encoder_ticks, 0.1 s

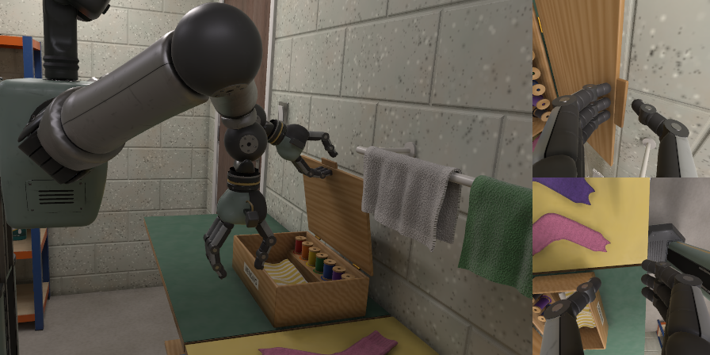R joints 134 55 -122 141 -73 18 -7, 367 -241 194, 1 4 -100, -100 3 -1, 59, tips 0 -39 145, 23 37 147, 0 37 147, -23 38 147. L joints 126 11 -115 108 -68 -36 6, 670 13 344, 90 -3 -44, 44 0 90, 30, tips 0 24 145, 23 -23 146, 0 -23 147, -23 -23 146. Torso joints 726. Base. Camera 118 -1019 527, 35 92 -20, 94 -34 6
3571,2679,656,3648,1220,2257,1968,59,0,-39,145,23,37,147,0,37,147,-23,38,147,3484,2172,739,3281,1279,1640,2115,30,0,24,145,23,-23,146,0,-23,147,-23,-23,146,726,0,0,2048

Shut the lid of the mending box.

3571,2679,656,3648,1220,2257,1968,59,0,-40,145,23,38,147,0,37,147,-23,38,147,3486,2172,743,3288,1270,1647,2123,30,0,24,144,23,-23,146,0,-23,146,-23,-23,146,726,0,0,2048
